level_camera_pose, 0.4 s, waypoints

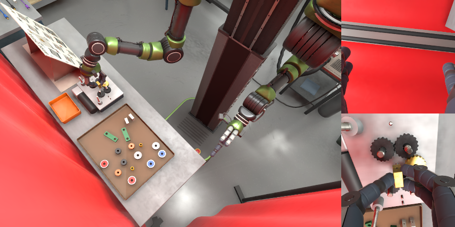R -302 915 595, 5 100 1, 76 -5 65, 7, tips 0 -12 144, 12 12 147, -12 12 146. L 240 786 235, -66 -7 -74, -5 100 -5, 126, tips 0 75 145, 12 -74 147, -12 -74 147. Base. Camera 1857, 6 90 43, 100 -7 0
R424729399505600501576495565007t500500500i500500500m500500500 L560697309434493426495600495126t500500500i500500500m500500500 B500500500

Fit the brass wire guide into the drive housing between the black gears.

R424731399505600501576495565000t500519491i500480491m500482492
